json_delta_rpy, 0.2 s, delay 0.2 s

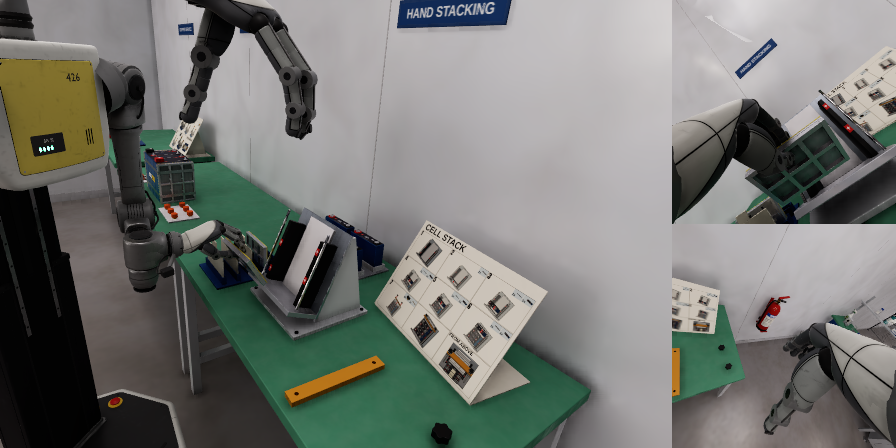R 696 -306 624, 0 0 -100, 100 0 0, 104, tips 9 -10 133, 25 112 135, 7 113 135, -11 113 131. L 436 172 200, 50 59 -63, -47 -43 -77, 2, tips 17 -42 133, 24 -60 135, 6 -60 134, -12 -59 131. Base. Camera 886 -698 682, -20 91 -38, 97 24 7

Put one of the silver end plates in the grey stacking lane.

{"left": {"position": {"x": 7.3, "y": -2.1, "z": -5.8}, "rotation": {"roll": 3.6, "pitch": -3.5, "yaw": 0.2}, "grip": 0.00}}
